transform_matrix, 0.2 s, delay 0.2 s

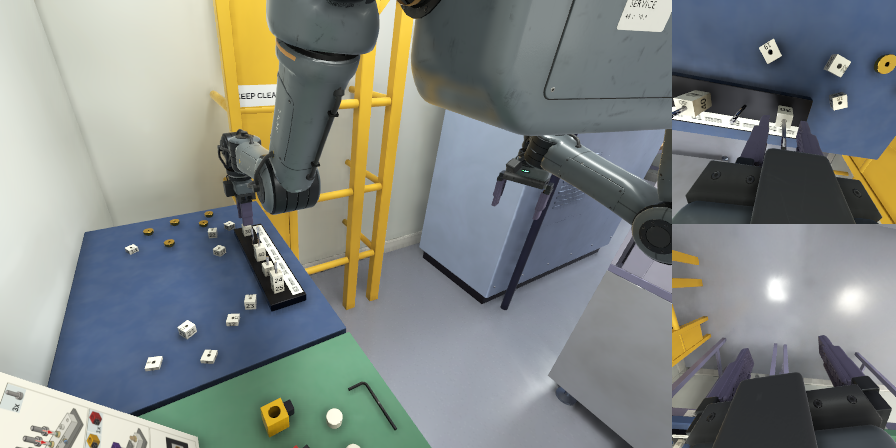R 300 -341 160, 0 0 -100, -87 -50 0, 94. L 553 355 78, 0 0 -100, 98 20 0, 40. Base. Camera -308 348 538, 83 -26 -50, -28 -96 3
right matrix: 0.500 -0.866 0.001 0.300 -0.866 -0.500 0.001 -0.341 -0.001 -0.001 -1.000 0.160; gripper: 0.094
left matrix: -0.202 0.979 0.000 0.553 0.979 0.202 0.000 0.355 0.000 0.000 -1.000 0.078; gripper: 0.040
base: 0.000 0.000 0.000

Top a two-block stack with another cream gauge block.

right matrix: 0.500 -0.866 0.001 0.300 -0.866 -0.500 0.001 -0.341 0.000 -0.001 -1.000 0.160
left matrix: -0.202 0.979 -0.001 0.553 0.979 0.202 0.000 0.355 0.000 -0.001 -1.000 0.145
